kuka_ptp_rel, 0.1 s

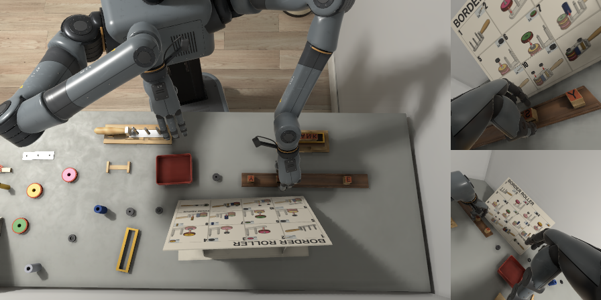R joints 92 56 -46 131 -98 108 -90, 345 -25 275, 0 0 -100, 100 0 0, 96, tips 17 -13 122, 29 106 123, 6 107 125, -18 107 121. L joints -59 144 30 117 39 -25 103, 558 249 37, 0 0 -100, -100 2 0, 20, tips 17 -21 124, 26 -71 125, 6 -44 75, -13 -40 67. Torso joints 587. Base. Camera 696 31 1107, -25 6 -97, 25 97 -1

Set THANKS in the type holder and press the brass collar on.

L: PTP_REL {A1 -0.91, A2 -0.72, A3 0.61, A4 0.08, A5 -1.74, A6 -0.36, A7 0.84}
